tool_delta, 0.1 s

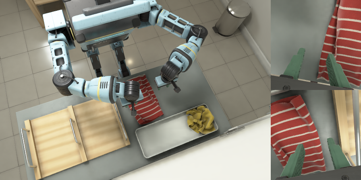R 18 1058 317, 0 100 0, -94 0 -35, 44. L 201 1074 427, 0 100 0, -94 0 -35, 42. Base. Camera 1205, 4 94 35, 100 -4 0

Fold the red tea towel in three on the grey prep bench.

R500485500500500500500 L500500500 B500486500
